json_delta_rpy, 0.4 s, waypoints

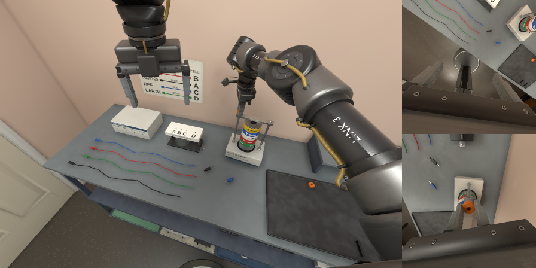R 702 -240 285, 0 0 -100, 99 -15 0, 25. L 452 59 529, 0 0 -100, 0 -100 0, 110. Base. Camera 129 -8 740, 69 -6 -72, -9 -100 0

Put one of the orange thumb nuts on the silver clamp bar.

{"right": {"position": {"x": 1.4, "y": 0.8, "z": -0.3}, "rotation": {"roll": 0.0, "pitch": 0.0, "yaw": -54.6}, "grip": 0.12}, "left": {"position": {"x": 1.2, "y": 0.2, "z": -0.5}, "rotation": {"roll": 0.0, "pitch": 0.1, "yaw": 0.0}}}
